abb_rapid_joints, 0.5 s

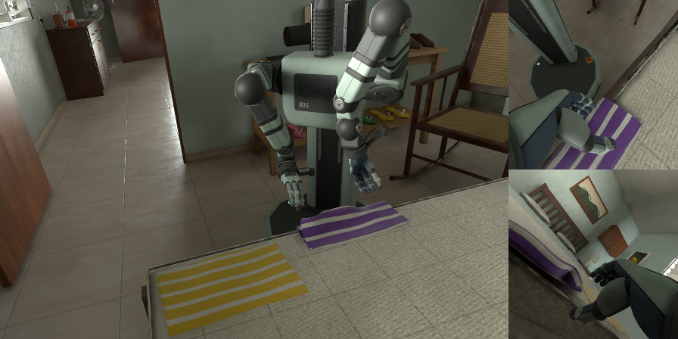R joints 103 -17 28 125 22 101 -3, 397 48 45, 58 37 -72, 63 36 69, 60, tips 12 3 105, 17 76 106, 3 75 105, -10 76 102. L joints 139 6 28 144 35 -14 -119, 271 237 82, 30 63 -72, 67 39 63, 60, tips 12 -3 104, 17 -75 105, 3 -76 105, -11 -76 102. Torso joints 442. Camera 1214 375 636, -77 -44 -47, -47 88 -7
T_ROB_R: MoveAbsJ [102.6,-16.9,28.4,125.0,21.8,100.6,-2.7], vmax, fine, tool0;
T_ROB_R: g_MoveTo 59.8;
T_ROB_R: Set_thumb [12.4,3.0,104.9];
T_ROB_R: Set_index [17.4,75.7,105.7];
T_ROB_R: Set_middle [3.4,75.2,105.3];
T_ROB_R: Set_ring [-10.4,76.4,102.0];
T_ROB_L: MoveAbsJ [139.0,6.4,28.3,143.8,34.6,-14.3,-118.8], vmax, fine, tool0;
T_ROB_L: g_MoveTo 59.7;
T_ROB_L: Set_thumb [12.4,-3.1,104.2];
T_ROB_L: Set_index [17.3,-75.1,105.4];
T_ROB_L: Set_middle [3.0,-75.8,104.9];
T_ROB_L: Set_ring [-10.7,-76.5,102.1];
Set_torso [441.6];

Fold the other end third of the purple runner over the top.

T_ROB_R: MoveAbsJ [102.6,-16.9,28.4,125.0,21.8,100.7,-2.8], vmax, fine, tool0;
T_ROB_R: g_MoveTo 60.1;
T_ROB_R: Set_thumb [12.5,2.1,104.9];
T_ROB_R: Set_index [17.4,75.5,105.7];
T_ROB_R: Set_middle [3.3,74.8,105.3];
T_ROB_R: Set_ring [-10.5,76.2,102.0];
T_ROB_L: MoveAbsJ [126.6,-3.0,38.0,143.2,40.0,-8.7,-103.9], vmax, fine, tool0;
T_ROB_L: g_MoveTo 59.4;
T_ROB_L: Set_thumb [12.5,-3.1,104.2];
T_ROB_L: Set_index [17.3,-75.3,105.4];
T_ROB_L: Set_middle [3.0,-76.0,104.9];
T_ROB_L: Set_ring [-10.7,-76.3,102.1];
